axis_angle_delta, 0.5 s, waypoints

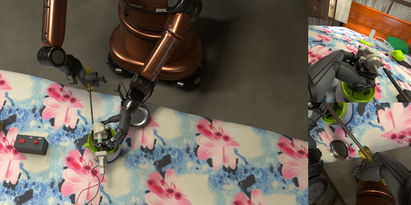R 582 -58 160, -35 90 -27, 12 -24 -96, 0, tips 15 42 99, 17 33 54, 5 32 53, -9 30 52. L 773 -5 137, 56 -75 -35, -81 -59 -1, 55, tips 12 -4 106, 18 -72 106, 4 -72 105, -10 -76 102. Camera 1172 264 1273, -44 -11 -89, -25 97 1

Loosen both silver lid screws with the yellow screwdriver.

right position: 0.5 0.1 0.1; rotation: -0.94 -0.33 -0.07 0.1; thumb: 0.0 0.2 -0.1; index: 0.0 0.2 -0.7; middle: 0.1 0.2 -0.7; ring: 0.0 0.2 -0.4
left position: 0.0 0.0 0.0; rotation: -0.36 0.17 0.92 0.1; gripper: 4.0; thumb: 0.2 -4.1 -0.8; index: -0.1 2.7 -0.5; middle: -0.1 1.3 -0.3; ring: 0.0 0.6 0.0
